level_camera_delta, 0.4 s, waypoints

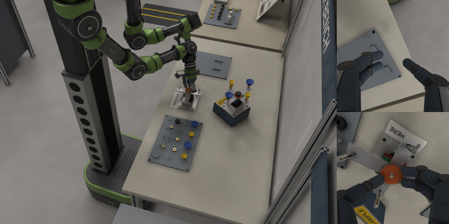R 121 1268 1236, -2 100 -3, -31 2 95, 27, tips 0 -23 130, 12 22 131, -12 21 131. L 99 1254 1575, 0 100 0, -66 0 75, 36, tips 0 27 145, 12 -26 147, -12 -26 146. Base. Camera 1374, 1 76 65, 100 -1 0

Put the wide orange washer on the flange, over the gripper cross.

R501508500500500500499t500500500i500500500m500500500 L500500500500500500499t500500500i500500500m500500500 B500500500
